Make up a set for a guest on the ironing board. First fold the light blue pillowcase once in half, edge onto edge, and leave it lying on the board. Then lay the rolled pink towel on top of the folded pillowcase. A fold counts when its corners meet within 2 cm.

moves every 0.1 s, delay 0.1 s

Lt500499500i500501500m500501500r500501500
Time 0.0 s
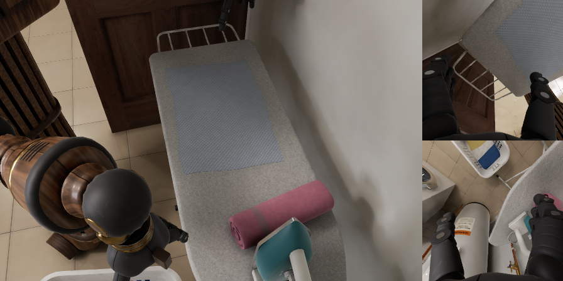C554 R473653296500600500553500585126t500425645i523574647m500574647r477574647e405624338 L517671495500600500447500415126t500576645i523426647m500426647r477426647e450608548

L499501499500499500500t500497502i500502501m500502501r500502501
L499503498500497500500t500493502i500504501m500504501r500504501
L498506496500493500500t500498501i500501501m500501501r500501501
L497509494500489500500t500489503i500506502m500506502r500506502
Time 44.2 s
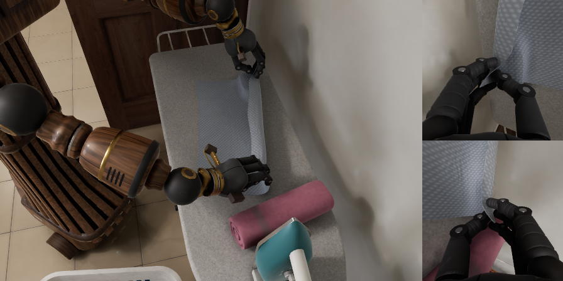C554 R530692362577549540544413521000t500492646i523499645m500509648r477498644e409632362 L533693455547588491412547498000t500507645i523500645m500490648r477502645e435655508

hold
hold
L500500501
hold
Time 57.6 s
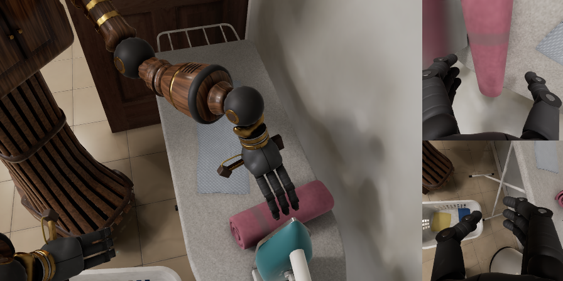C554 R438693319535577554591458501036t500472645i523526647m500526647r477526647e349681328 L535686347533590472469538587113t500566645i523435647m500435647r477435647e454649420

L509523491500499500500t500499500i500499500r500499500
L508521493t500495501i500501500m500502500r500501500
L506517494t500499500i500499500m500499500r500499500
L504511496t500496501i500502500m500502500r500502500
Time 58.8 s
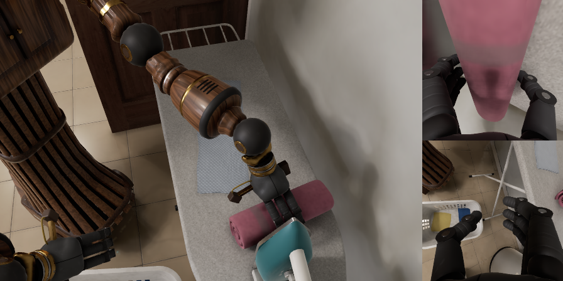C554 R438693319535577554591458501036t500472645i523526647m500526647r477526647e349681328 L540700342534589471469540586090t500550647i523442648m500443648r477444649e459639418

L500502500t500486498i500511500m500510500r500509499
L500502500t500486498i500512500m500511500r500509499
Lt500485498i500513500m500512500r500509500
Lt500483498i500513500m500512500r500509500
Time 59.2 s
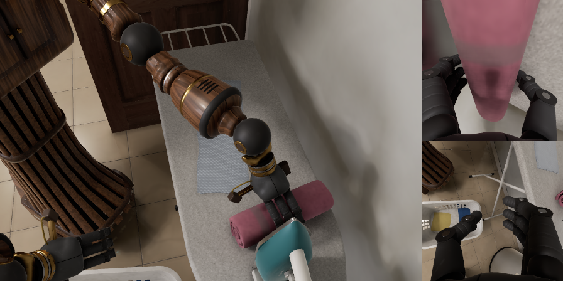C554 R438693319535577554591458501036t500472645i523526647m500526647r477526647e349681328 L540700341534589471469540586081t500547646i523447647m500448648r477449648e460639418

Lt500483498i500513500r500510500
Lt500482498i500513500m500512500
Lt500482497i500513500m500512499r500510499
hold
L499500501t500481497i500514500m500512499r500510499
L499496502t500481497i500514500m500512500r500510500
L498490505t500479496i500516499m500515499r500512499
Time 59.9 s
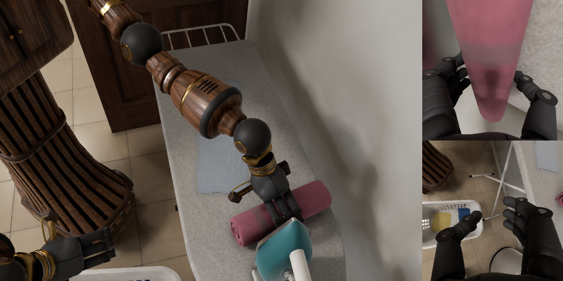C554 R438693319535577554591459501036t500472645i523526647m500526647r477526647e349681328 L540700342534589471469540586073t500543645i523451647m500452647r477453647e459639418

L497480509501500500500
L494472513t500477496i500515499m500513499r500511499
L494467514
L494470514501500501500
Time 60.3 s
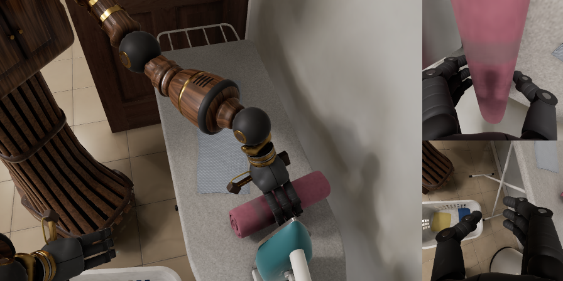C554 R438693319534577554591459501036t500472645i523526647m500526647r477526647e349681328 L538691346534590472468539586067t500541645i523456647m500457646r477458647e455649421

L496477510
L497485506
L498492503t500477495i500515499m500514499r500511499
hold
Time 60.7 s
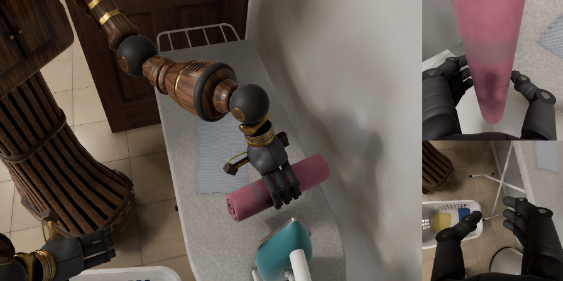C554 R438693319534577554591459501036t500472645i523526647m500526647r477526647e349681328 L537683350533590473468538587063t500539645i523457647m500458647r477459647e455650421

Li500515499r500511499
hold
hold
Lt500481496i500512498m500510499r500507499
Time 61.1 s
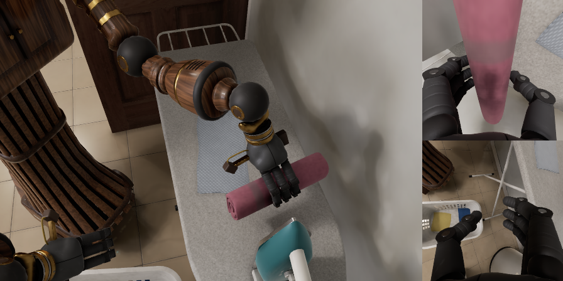C554 R438693319534577554591459501036t500472645i523526647m500526647r477526647e349681328 L537683350533590473468538587058t500537645i523460647m500461647r477463647e455650421

Lt500483496i500511498m500509499r500506499
L500497500t500485497i500509498m500508499r500505499
Lt500487497i500508499m500506499r500503499
Lt500488498i500507499
L499499501t500489498m500505499
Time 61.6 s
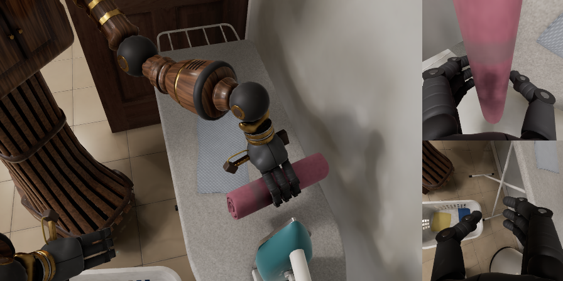C554 R438693319534577554591459501036t500472645i523526647m500526647r477526647e349681328 L537683350533590473468538587058t500537645i523460646m500462647r477463647e455650421

Lt500488498r500503500
L498499504500499500500t500486498
L496499509501496501500
L492500518501492502500t500484497i500509499m500508499r500505499
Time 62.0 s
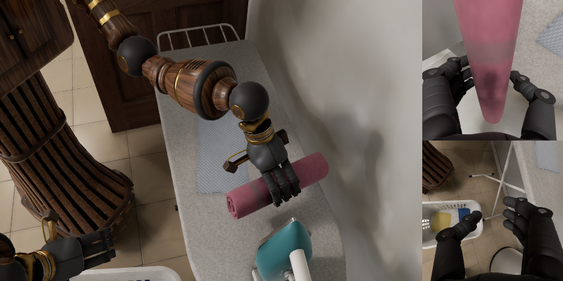C554 R438693319534577554591459501036t500472645i523526647m500526647r477526647e349681328 L537683351533590473467538587059t500538645i523460646m500461646r477462647e455651421

L488500527501488502500t500482496i500511499m500510499r500507499
L485501535501485502500
L484501540500483502500
L483501542500482502500
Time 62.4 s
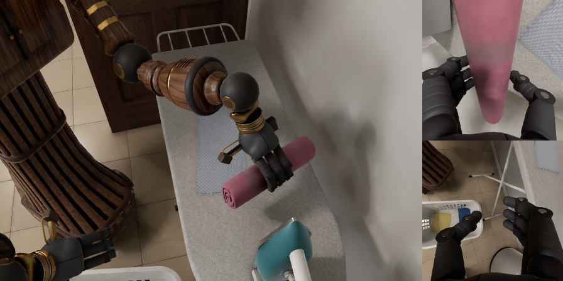C554 R438693319534576554591459501036t500472645i523526647m500526647r477526647e349681328 L531683364535592481450536579059t500537645i523460646m500461646r477462646e447663425

L482501543500482502500t500484497m500509499
L482502543499482503500
L483502543499482503500t500486498m500508500r500505500
L483501543499482502500i500510499
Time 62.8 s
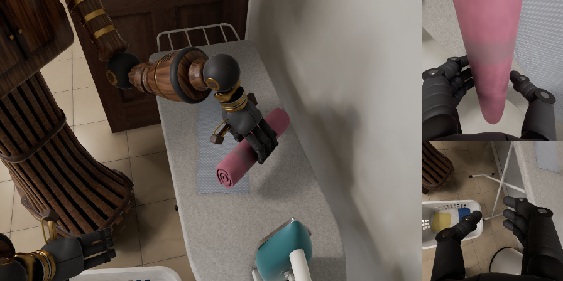C554 R438693319534576554591459501036t500472645i523526647m500526647r477526647e349681328 L525684380536593488431535564058t500537645i523460646m500461646r477463646e441671430

L483501544498483502500
L482502544497483501500i500509499m500507499
L482502544497482500500r500504499
L482502543498482499500
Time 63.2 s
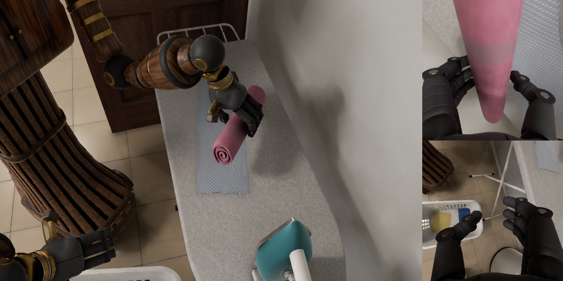C554 R438693319534576554591459501036t500472645i523526647m500526647r477526647e349681328 L517685400536593493417535542059t500538645i523460646m500462647r477463647e436680439

L483502542500482498500
L484505538502483498500t500485497
L487509532503486498500
L490514524505489499500
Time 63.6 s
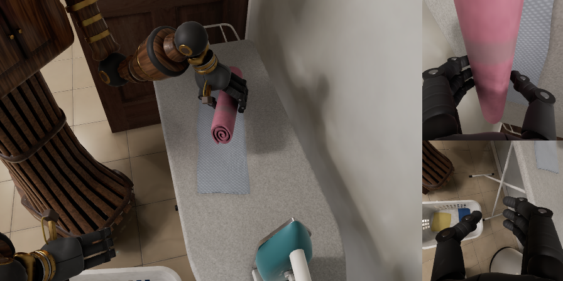C554 R438693319534577554591459501036t500472645i523526647m500526647r477526647e349681328 L510687418539592502409538518059t500538645i523460646m500461646r477463646e429687449

L494518516506493501500t500484497
L496520509505496503500
L498518505504497503500
L499513503504498503500
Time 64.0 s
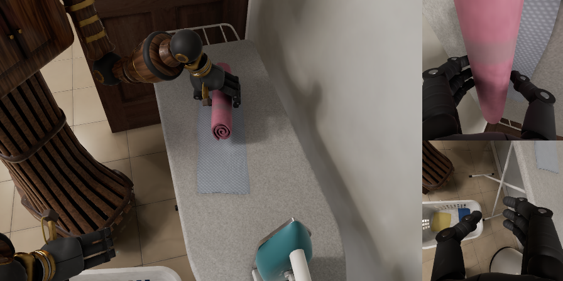C554 R438693319534577554591459501036t500472645i523526647m500526647r477526647e349681328 L507695426537592513407536510059t500538645i523460646m500461646r477462646e424690453

L499508501503499502500
L499503500501499501500
hold
hold
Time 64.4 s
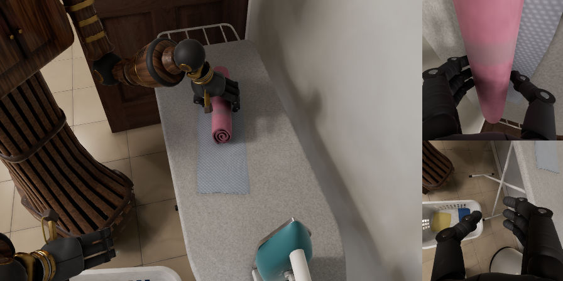C554 R438693319534577554591459501036t500472645i523526647m500526647r477526647e349681328 L507699427534592518406533509059t500538645i523460646m500461646r477462646e423690453

L500500500t500488498i500507499m500506499r500504500
Lt500496500i500502500m500502500r500501500
Lt500501500i500499500m500499500r500499500
Lt500502500i500498500m500498500r500498500
Lt500502500i500498500m500498500r500498500
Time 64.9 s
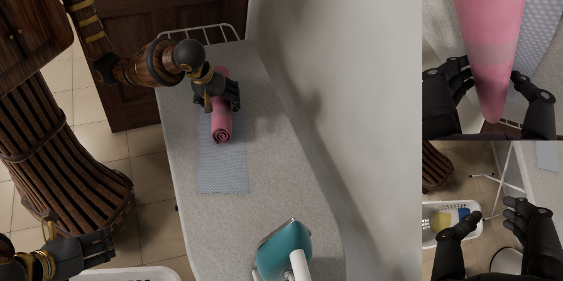C554 R438693319535577554591458501036t500472645i523526647m500526647r477526647e349681328 L507699427534592518406533509062t500540645i523458646m500460646r477461647e423690453

hold
Lt500505500i500497500m500497500r500496500
Lt500506500i500497500m500497500
L499500500i500497501r500497500
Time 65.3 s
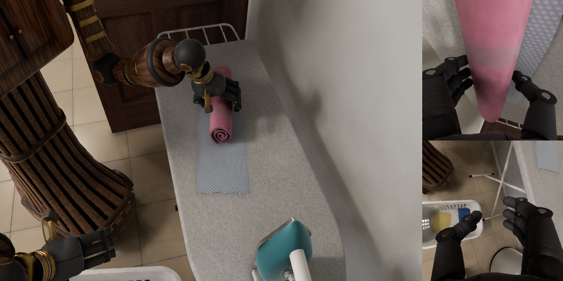C554 R438693319534577554591459501036t500472645i523526647m500526647r477526647e349681328 L507699427534592518406533509071t500543645i523454646m500455646r477456647e423690453

Lt500502500m500499501
Lt500503500i500496500m500497500r500497500
Li500498500m500497500
Lt500505500i500496500m500495500r500496500
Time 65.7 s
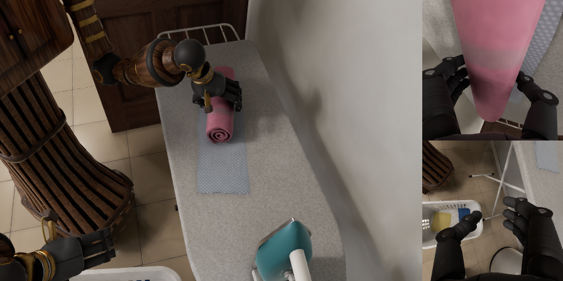C554 R438693319534577554591459501036t500472645i523526647m500526647r477526647e349681328 L507699427534592518406533509077t500547645i523451647m500451647r477452647e423690452

Lm500496500r500497500
L499499500t500506500i500495500m500494500r500495500
hold
Lt500506500i500495500m500495500r500496500
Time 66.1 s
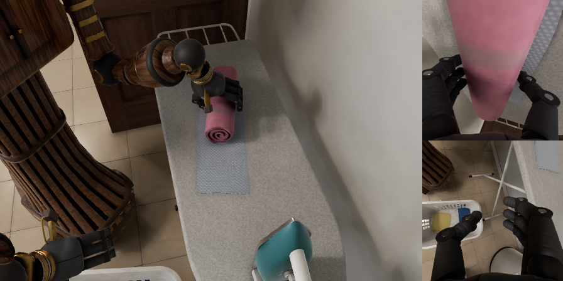C554 R438693319534577554591459501036t500472645i523526647m500526647r477526647e349681328 L507699427534592518406533509090t500552645i523445647m500445647r477446646e423690452

L500499501i500498500m500499500r500498500
Lt500505500i500498500m500499500r500498500
L500499500500500501500t500505500m500499500r500498500
L500498500t500505500i500498500m500498500r500497500
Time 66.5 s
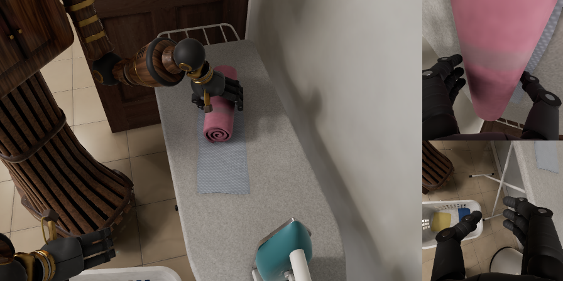C554 R438693319535577554591459501036t500472645i523526647m500526647r477526647e349681328 L507699427533593518406532509096t500557645i523443647m500443647r477443647e424690452

L499495501500500499500t500506500i500496500m500496500r500496500
L499491502499501498500m500497500
L498483504498502496500t500505500i500495500m500495500r500495500
L498474507497503493500m500497500r500497500
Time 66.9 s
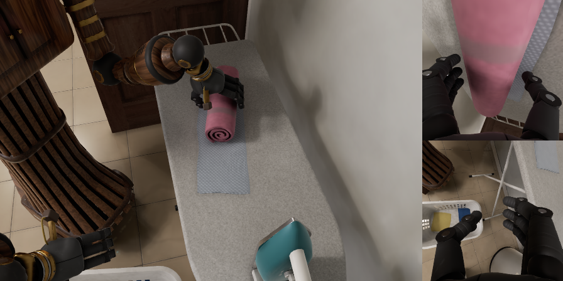C554 R438693319534577554591459501036t500472645i523526647m500526647r477526647e349681328 L506696427535592517407534510104t500562646i523440647m500440647r477440647e424690452

L497467510496504490500t500504500i500496500m500496500r500496500
L497463513497503489500r500497500
L498460517499502488500t500503500m500498500
L498459520501502487500
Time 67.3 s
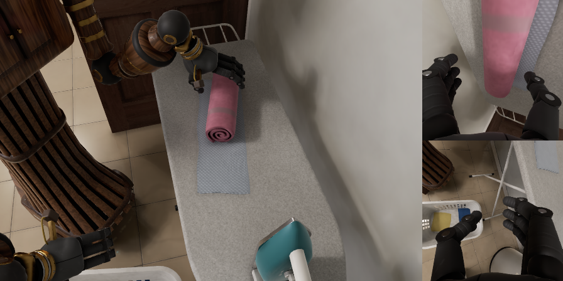C554 R438693319534576554591459501036t500472645i523526647m500526647r477526647e349681328 L506678433552585510415551512113t500566645i523435647m500435647r477435647e422691454

L498462520502501488500m500499500
L499466518503500490500
L500475514503499493500
L500484509502499496500
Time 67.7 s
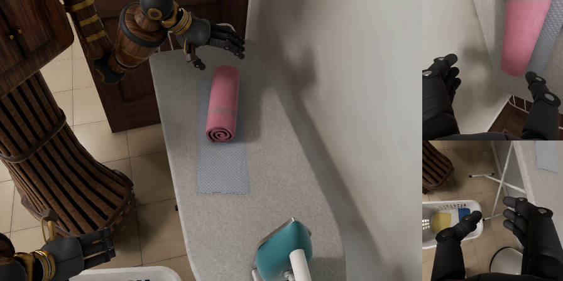C554 R438693319535576554591458501036t500472645i523526647m500526647r477526647e349681328 L505665440564576511423562515115t500567645i523435647m500435647r477435647e423691455

L500492504
L500497501501500499500
hold
hold
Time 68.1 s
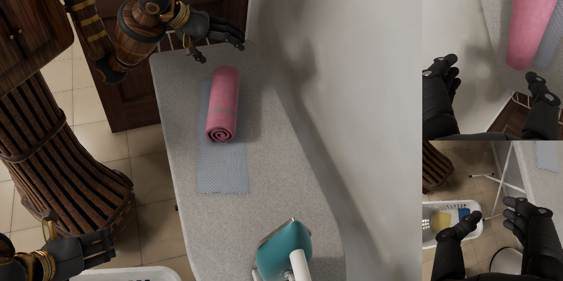C554 R438693319534577554591459501036t500472645i523526647m500526647r477526647e349681328 L505662442566574513425564516115t500568645i523435647m500434647r477435647e425690454

hold
hold
hold
hold
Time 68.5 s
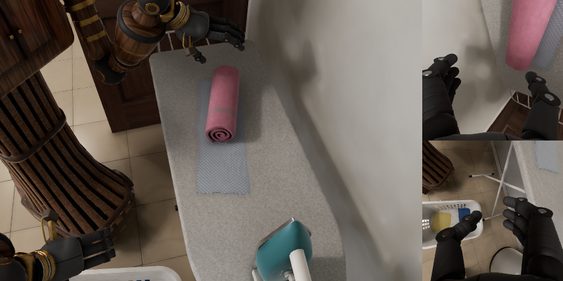C554 R438693319534577554591459501036t500472645i523526647m500526647r477526647e349681328 L505662442566574513425564516115t500568645i523435647m500434647r477435647e424690454

hold
hold
hold
hold
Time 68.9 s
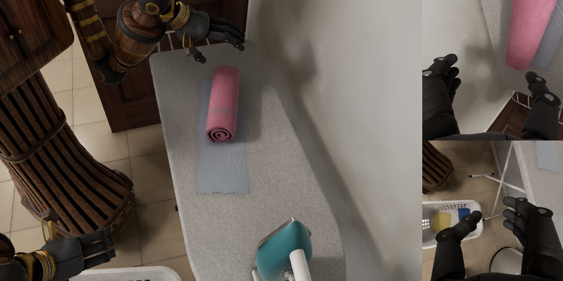C554 R438693319535577554591459501036t500472645i523526647m500526647r477526647e349681328 L505662442566574513425564516115t500568645i523435647m500434647r477435647e424690454

done
